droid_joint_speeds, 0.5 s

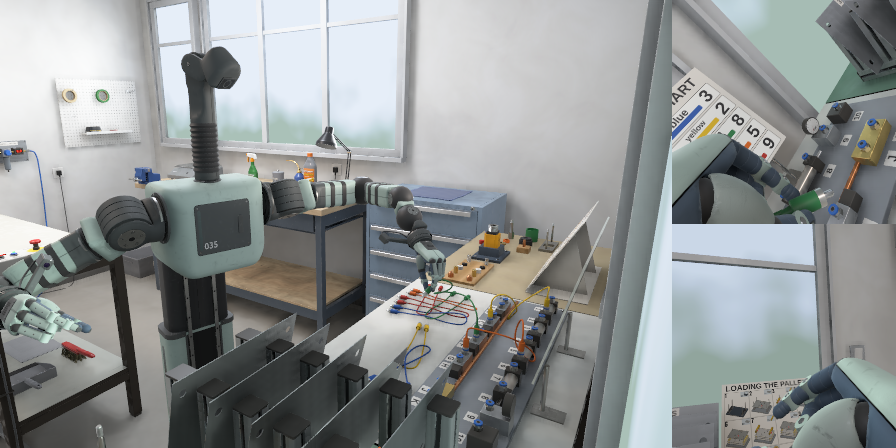R joints 147 124 58 120 36 -10 -54, 448 -387 320, 57 72 -41, 81 -38 46, 17, tips 13 19 105, 13 60 105, 5 37 62, -8 34 55. L joints 114 96 69 116 41 3 -80, 472 375 191, 23 -17 -96, -95 19 -26, 4, tips 13 -28 104, 13 -50 105, 6 -38 53, -9 -37 47. Torso joints 792. Base. Camera 1168 -483 632, -75 61 -25, 63 78 -1

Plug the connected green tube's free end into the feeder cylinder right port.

[0.00, 0.00, 0.01, 0.00, 0.00, 0.00, 0.00, 0.79, 0.000, 0.000, 0.000, 0.000, 0.000, 0.000, 0.000, 0.000, 0.000, 0.000, 0.000, 0.000, -0.03, -0.71, -0.08, -0.47, -0.17, 0.10, -0.45, 1.00, 0.002, -0.010, -0.003, 0.001, 0.009, -0.003, 0.000, 0.000, 0.000, 0.000, 0.000, 0.000, 0.000, 0.000, 0.000, 0.000]
